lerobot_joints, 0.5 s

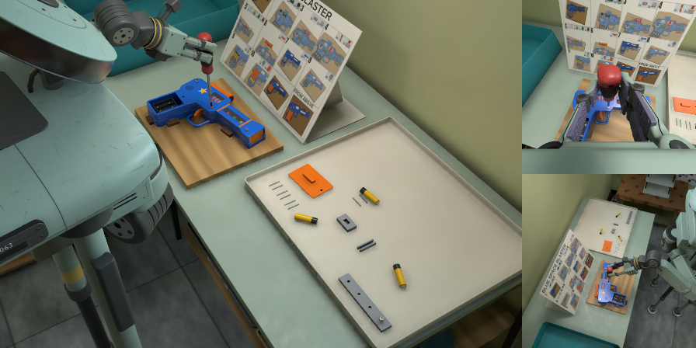R joints -118 86 52 132 85 72 -24, 568 277 234, 79 8 -61, 11 -99 1, 33. Torso joints 555. Base. Camera -41 -734 1004, 43 56 -71, 78 -62 -3
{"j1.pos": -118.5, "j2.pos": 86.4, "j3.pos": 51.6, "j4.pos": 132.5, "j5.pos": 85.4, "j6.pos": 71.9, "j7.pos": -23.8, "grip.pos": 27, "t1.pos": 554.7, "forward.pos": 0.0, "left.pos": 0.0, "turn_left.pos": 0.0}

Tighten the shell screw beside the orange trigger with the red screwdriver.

{"j1.pos": -110.2, "j2.pos": 78.7, "j3.pos": 50.3, "j4.pos": 114.0, "j5.pos": 64.7, "j6.pos": 82.4, "j7.pos": 18.4, "grip.pos": 0, "t1.pos": 554.3, "forward.pos": 0.0, "left.pos": 0.0, "turn_left.pos": 0.0}
